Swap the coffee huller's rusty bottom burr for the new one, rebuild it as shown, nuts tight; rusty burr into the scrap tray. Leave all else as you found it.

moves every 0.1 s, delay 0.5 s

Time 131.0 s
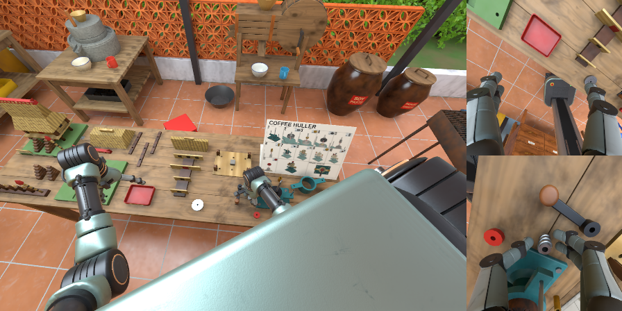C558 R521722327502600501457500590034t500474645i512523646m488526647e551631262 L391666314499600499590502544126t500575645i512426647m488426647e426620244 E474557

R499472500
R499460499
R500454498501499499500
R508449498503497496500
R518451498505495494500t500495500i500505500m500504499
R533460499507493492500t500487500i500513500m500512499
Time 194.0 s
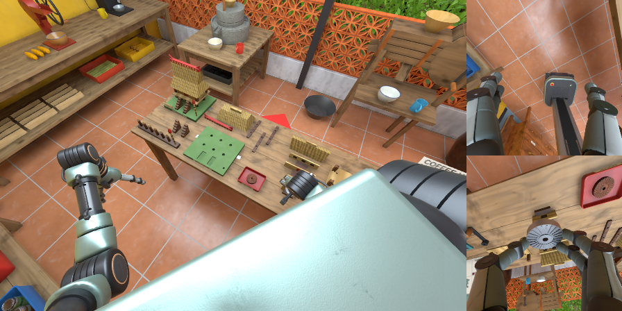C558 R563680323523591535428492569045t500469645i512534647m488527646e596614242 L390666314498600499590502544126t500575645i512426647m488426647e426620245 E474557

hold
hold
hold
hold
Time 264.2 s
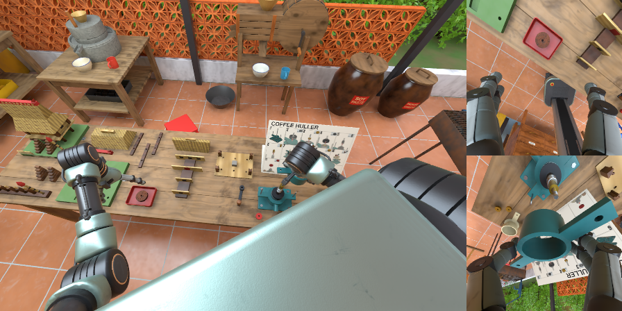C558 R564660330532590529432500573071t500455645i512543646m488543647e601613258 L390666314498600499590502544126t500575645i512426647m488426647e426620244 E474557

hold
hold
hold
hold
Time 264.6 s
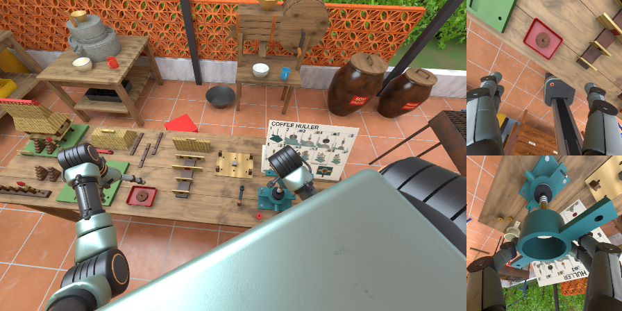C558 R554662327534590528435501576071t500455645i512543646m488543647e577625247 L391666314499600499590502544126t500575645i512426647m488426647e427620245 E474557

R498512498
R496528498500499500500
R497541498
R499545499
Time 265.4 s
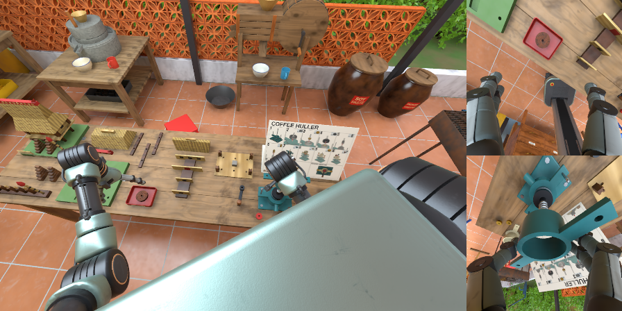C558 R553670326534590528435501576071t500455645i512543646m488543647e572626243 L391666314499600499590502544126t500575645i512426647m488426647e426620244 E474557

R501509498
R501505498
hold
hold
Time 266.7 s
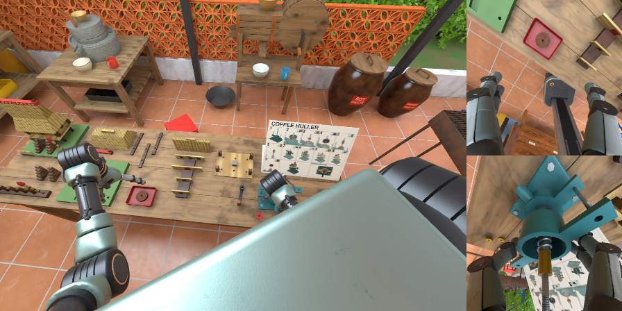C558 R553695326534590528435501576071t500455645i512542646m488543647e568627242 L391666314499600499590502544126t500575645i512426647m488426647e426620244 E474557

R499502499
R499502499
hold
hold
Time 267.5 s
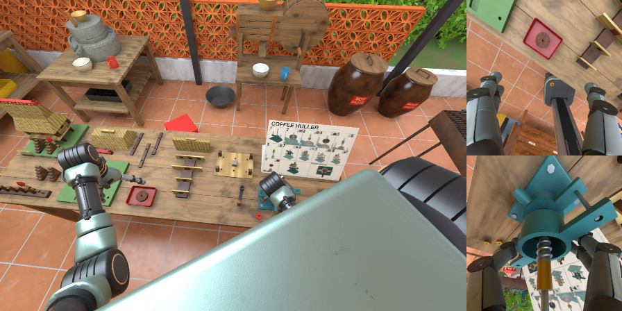C558 R553699326534590528435501576071t500455645i512542646m488543647e567627242 L391666314499600499590502544126t500575645i512426647m488426647e426620244 E474557

R500508499
R500505499
R501504499t500522497i500482499m500481498
Rt500508500i500494500m500494500
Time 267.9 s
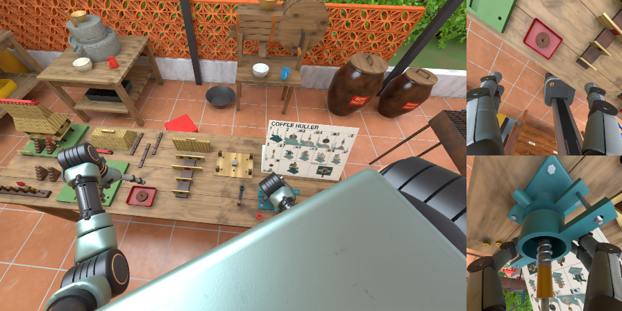C558 R553701326534590528435501576071t500455645i512542646m488543647e567627243 L391666314499600499590502544126t500575645i512426647m488426647e426620245 E474557

Rt500499500i500501500m500501500
Rt500498500i500502500m500502500
Rt500497500i500504500m500503500
Rt500497500i500504500m500504500
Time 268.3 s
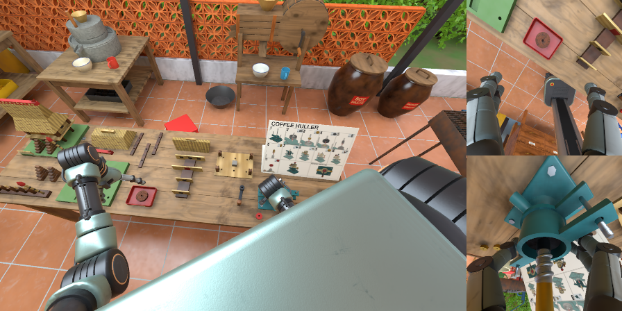C558 R553705327534590528435501576070t500455645i512542646m488543647e566628244 L391666314499600499590502544126t500575645i512426647m488426647e426620245 E474557

Rt500488500i500513500m500512500
R500499498i500512500m500512500
Rt500492500
hold
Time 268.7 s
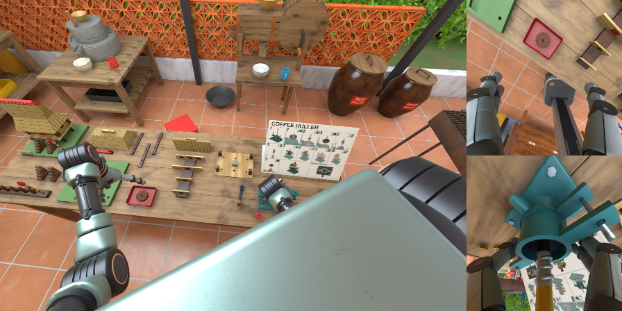C558 R553706327534590528435501576075t500452645i512544646m488545647e566628244 L391666314499600499590502544126t500575645i512426647m488426647e426620245 E474557

hold
hold
hold
hold
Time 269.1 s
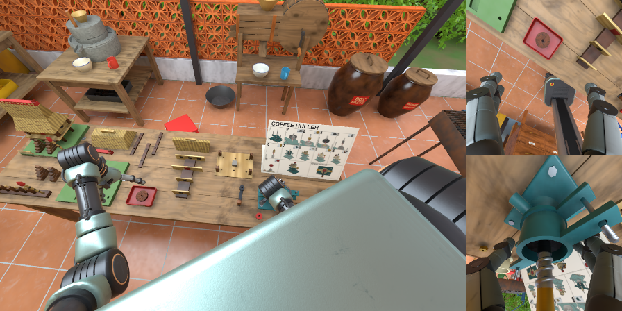C558 R553706326534590528435501576097t500442645i512556647m488556647e566628244 L391666314499600499590502544126t500575645i512426647m488426647e426620245 E474557

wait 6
R501500499
hold
hold
hold
R501486499
R502472498500500501500
R506462501499503503500
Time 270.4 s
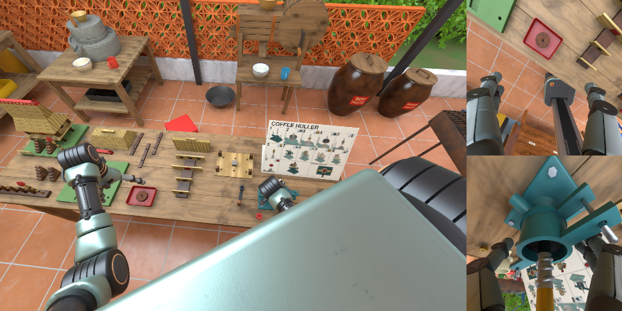C558 R553706326534590528435501576100t500441645i512558646m488558647e566628244 L391666314499600499590502544126t500575645i512426647m488426647e426620245 E474557

R514461506498506504500
R530471509498508505500
R543484508498510506500t500503500i500497500m500497500
R551493504497511507500t500507500
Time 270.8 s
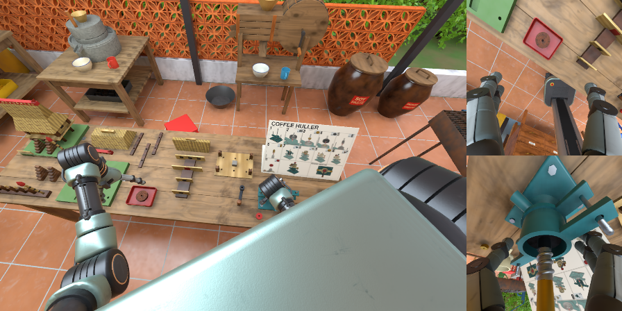C558 R553702326533590528435501576100t500441645i512558646m488558647e566627243 L391666314499600499590502544126t500575645i512426647m488426647e426620244 E474557

R553501499496511507500t500502500m500498500
R553508496497511507500t500505501i500496501m500497501
R551512496497511507500t500498500i500499500m500499500
R549515497497511507500
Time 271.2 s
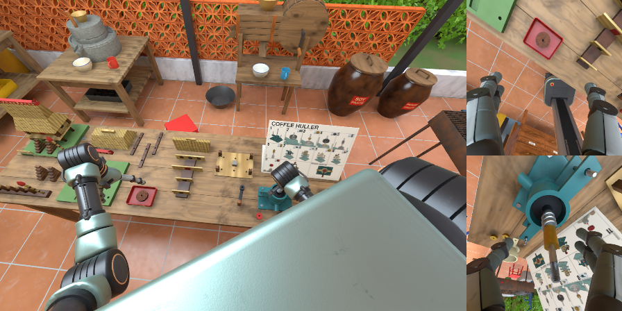C558 R562689329530593523442498581100t500441645i512558646m488558647e581624248 L391666314499600499590502544126t500575645i512426647m488426647e427620245 E474557

R548516499497511507500i500501500
R550518500497511507500t500499500i500501500
R551518499497510507500
R551516497498510507500
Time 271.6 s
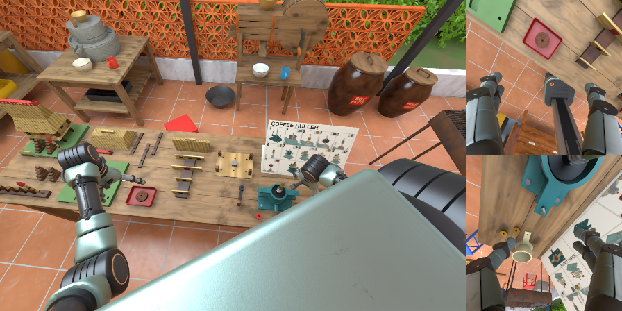C558 R584691328523596514456497590092t500446646i512554647m488555647e610604261 L390666314499600499590502544126t500575645i512426647m488426647e426620244 E474557

R550514496498511507500
R543512497498509506500
R533509498499507504500
R523506498499505503500
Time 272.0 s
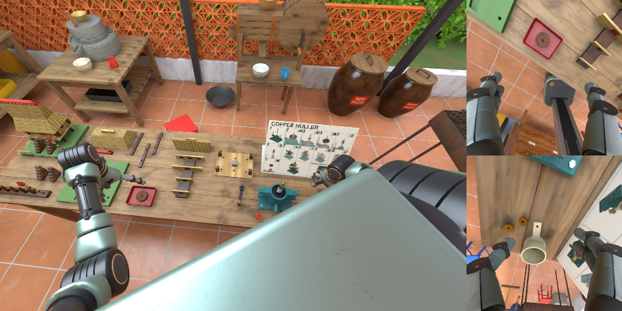C558 R605699328515599506472498596094t500444646i512555647m488555647e620590269 L390666314499600499590502544126t500575645i512426647m488426647e426620244 E474557

R515504498499504502500
R508503498
R504501498500501500500
hold
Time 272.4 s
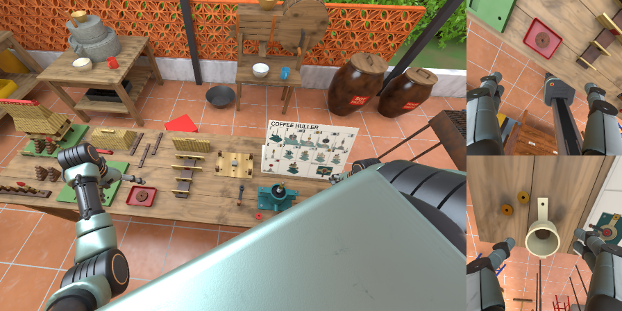C558 R625705327506600502486499599094t500444646i512555647m488555647e619590272 L390666314498600499590502544126t500575645i512426647m488426647e426620244 E474557

hold
R499499499500500500500
hold
R500500499
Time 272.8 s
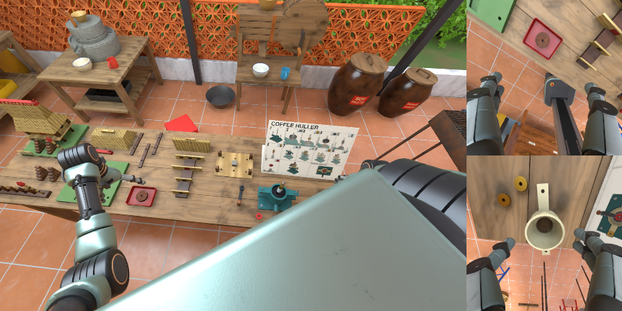C558 R631707326503600500491500600094t500444646i512555647m488555647e617593273 L390666314499600499590502544126t500575645i512426647m488426647e426620244 E474557

R500506500
R500514500
R499516500
R499514499
R499510499
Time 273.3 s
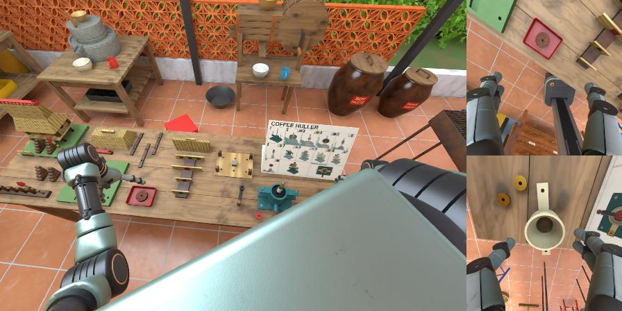C558 R631708327503600500491500600094t500444646i512555647m488555647e617593273 L390666314498600499590502544126t500575645i512426647m488426647e426620244 E474557

R499507499
R499505499
R499503499
hold
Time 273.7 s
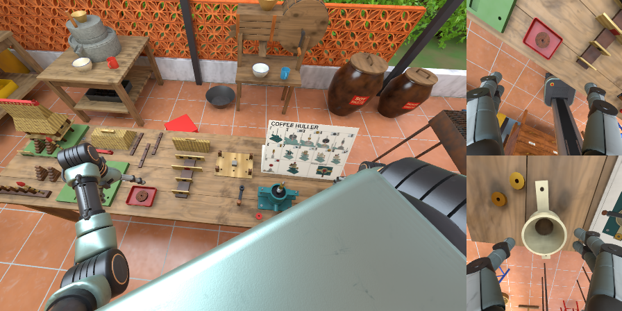C558 R631713327503600500491500600094t500444646i512555647m488555647e613599274 L390666314499600499590502544126t500575645i512426647m488426647e426620244 E474557

hold
R499499499t500504500i500497500m500497500
Rt500506500i500495500m500495500
hold
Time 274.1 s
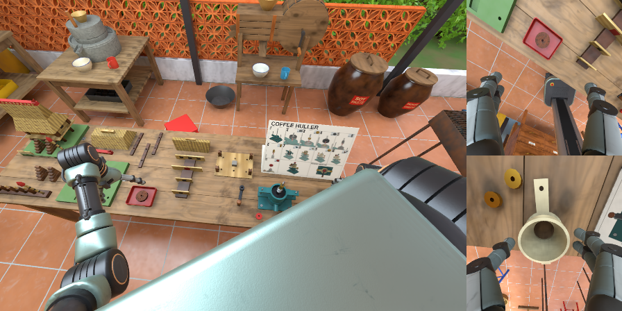C558 R631717327503600500491500600094t500444646i512555647m488555647e609603275 L390666314499600499590502544126t500575645i512426647m488426647e426620244 E474557

Ri500495500m500495500
Ri500495500m500495500
Rt500501500i500495500m500495500
Rt500502500i500495500m500495500
Rt500503500i500495500m500495500
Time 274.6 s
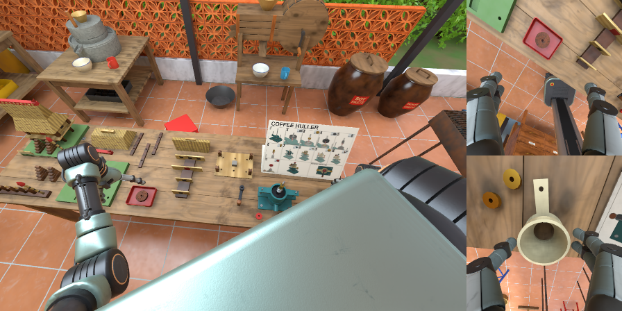C558 R631717327503600500491500600087t500448646i512552647m488552647e608604275 L390666314499600499590502544126t500575645i512426647m488426647e426620244 E474557

Rt500504500i500495500m500495500
Rt500504500i500495500m500495500
Rt500499500i500495500m500495500
Rt500504500i500497500m500497500
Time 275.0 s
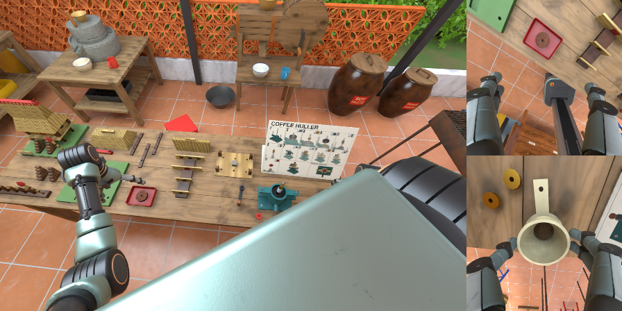C558 R631717327503600500491500600080t500450646i512546647m488546647e608604275 L390666314499600499590502544126t500575645i512426647m488426647e426620244 E474557

Rt500516499i500489499m500489499
Rt500528496i500482497m500482497
Rt500530495i500479497m500479497
Rt500530494i500476496m500476496
hold
R500498499500499500500
hold
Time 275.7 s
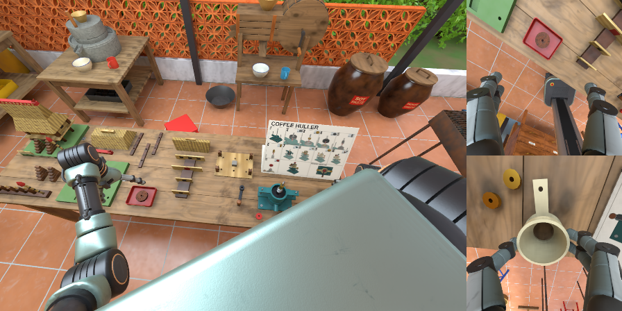C558 R631717327503600500491500600070t500454646i512541647m488541647e608604275 L390666314499600499590502544126t500575645i512426647m488426647e426620244 E474557

hold
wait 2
R499498499
R499497499
hold
